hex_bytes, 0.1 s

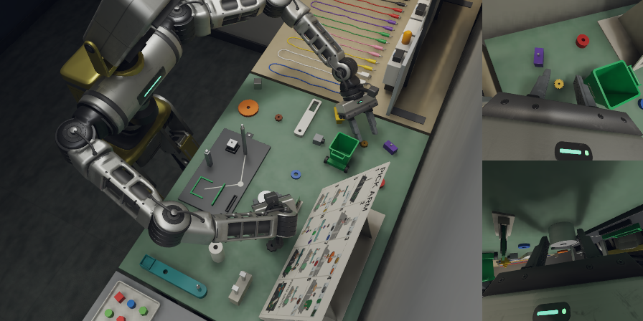R -11 1205 611, -21 71 68, -96 0 -29, 55. L 299 1172 806, 32 71 -63, -89 0 -46, 46. Base. Camera 1231, -6 85 53, 100 7 0

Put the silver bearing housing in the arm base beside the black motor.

804800804800800800A9880080080080080080095F800800800
